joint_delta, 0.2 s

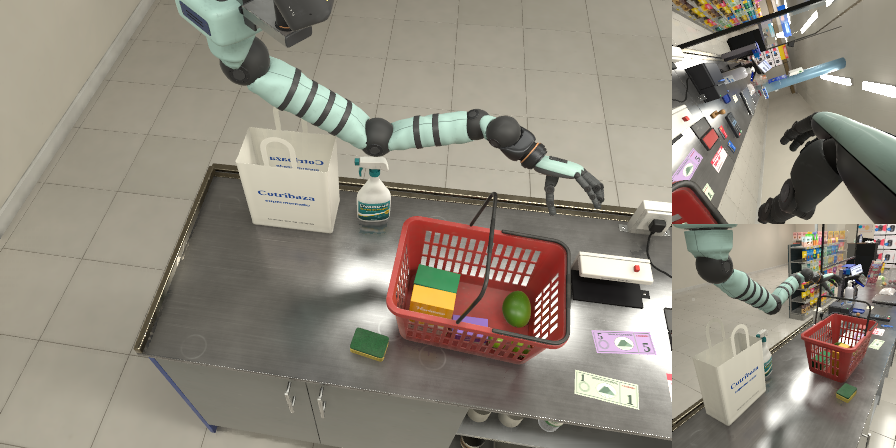R joints -41 49 65 37 -39 -52, 692 398 398, 66 -23 -71, 67 62 41, 80, tips 15 -1 125, 25 95 126, 5 95 125, -15 95 122, -38 93 107. Torso joints 478. Base. Camera 938 -488 1402, -47 36 -81, 65 76 -4

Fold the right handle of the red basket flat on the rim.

R497503510512491486516t500490499i501508500m500510500r499510500l499507497 B500500500
